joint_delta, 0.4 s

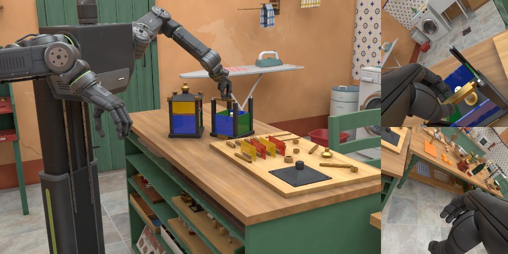R joints 112 96 -107 128 -97 59 -166, 416 -342 301, 0 0 -100, 94 34 0, 40, tips 13 13 104, 18 66 105, 3 66 106, -10 66 102, -23 68 92. L joints 52 117 -86 119 47 -61 107, 244 613 189, -3 0 -100, -14 -99 0, 7, tips 12 -29 104, 20 -48 106, 5 -49 105, -8 -34 48, -18 -34 44. Torso joints 861. Base. Camera 1060 -1078 572, -49 83 -26, 86 50 -3

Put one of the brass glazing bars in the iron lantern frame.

R500500500500500500500501t500500500i500500500m500500500r500501500l500500500 L497490488495486505515493t502487496i498508497m500505497r500500500l500500500 B500500500
